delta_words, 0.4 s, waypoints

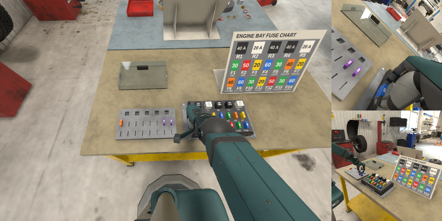R 97 501 209, 0 100 0, -3 0 100, 14, tips 15 25 125, 15 64 126, 7 45 62. Base. Head 88 62. Camera 613, 0 88 47, 100 0 0

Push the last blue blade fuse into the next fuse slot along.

R right 0 tipaway 0 close 14t501513497i502489497m500500501 B582500500
